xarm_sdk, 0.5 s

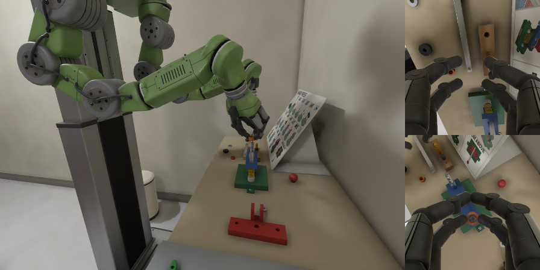R 492 -22 182, 27 50 -82, 88 -48 0, 0, tips 18 -8 143, 18 5 142, -18 14 146, -18 -15 146. L 460 212 112, 0 0 -100, 99 -15 0, 27, tips 19 21 147, 18 -21 147, -18 -22 147, -18 22 147. Base. Camera 513 -601 345, -30 91 -28, 95 29 -6
right.set_servo_cartesian([491.7, -21.6, 182.1, -179.8, -34.9, 61.3])
right.set_gripper_position(0)
right.move_thumb(18.4, -7.8, 143.5)
right.move_index(18.4, 4.9, 142.5)
right.move_middle(-18.4, 14.5, 145.7)
right.move_ring(-18.4, -15.2, 145.8)
left.set_servo_cartesian([460.1, 211.7, 111.6, 180.0, -0.1, 81.3])
left.set_gripper_position(179)
left.move_thumb(18.6, 21.4, 146.9)
left.move_index(18.4, -21.2, 146.8)
left.move_middle(-18.4, -21.8, 147.1)
left.move_ring(-18.4, 21.8, 147.2)
base.move(0.0, 0.0, 0.0)

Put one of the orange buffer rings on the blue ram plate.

right.set_servo_cartesian([491.9, -23.0, 158.8, -179.7, -34.9, 61.2])
right.move_thumb(18.4, -5.1, 142.3)
right.move_index(18.4, 0.4, 140.4)
right.move_middle(-18.4, 1.2, 140.8)
right.move_ring(-18.4, -1.3, 140.7)
left.set_servo_cartesian([460.1, 211.7, 111.5, 180.0, 0.0, 81.3])
left.set_gripper_position(177)
left.move_thumb(18.6, 21.0, 146.1)
left.move_index(18.4, -22.0, 146.7)
left.move_middle(-18.4, -21.4, 147.2)
left.move_ring(-18.4, 22.6, 147.1)
